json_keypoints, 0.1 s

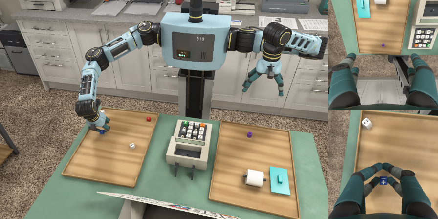R 447 -375 41, -42 -6 -91, -14 99 0, 0, tips 19 -7 131, 19 5 131, -19 16 131, -19 -15 131. L 357 312 300, 0 0 -100, 0 -100 0, 112, tips 19 66 131, 19 -66 131, -19 -66 131, -19 66 131. Base. Camera 1225 159 909, -73 -20 -66, -24 97 -4
{"right": {"points": [497.8, -367.7, 149.6, 448.7, -384.7, 41.0, 446.0, -364.8, 41.0], "thumb": [18.6, -7.5, 131.0], "index": [18.6, 5.1, 131.1], "middle": [-18.6, 16.2, 130.9], "ring": [-18.6, -15.2, 131.3]}, "left": {"points": [357.3, 312.6, 420.3, 357.1, 246.6, 300.4, 357.1, 378.3, 300.2], "thumb": [18.6, 66.1, 131.0], "index": [18.6, -66.1, 131.0], "middle": [-18.6, -66.1, 131.0], "ring": [-18.6, 66.1, 131.0]}, "base": [0.0, 0.0, 0.000]}

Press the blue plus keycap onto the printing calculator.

{"right": {"points": [498.6, -364.6, 180.3, 449.2, -381.1, 71.8, 446.6, -361.3, 71.8], "thumb": [18.6, -4.4, 130.0], "index": [18.6, -0.5, 128.7], "middle": [-18.6, 9.9, 129.1], "ring": [-18.6, -8.9, 129.4]}, "left": {"points": [357.3, 312.9, 420.3, 357.0, 246.8, 300.4, 357.0, 378.5, 300.2]}, "base": [0.1, 0.1, 0.000]}
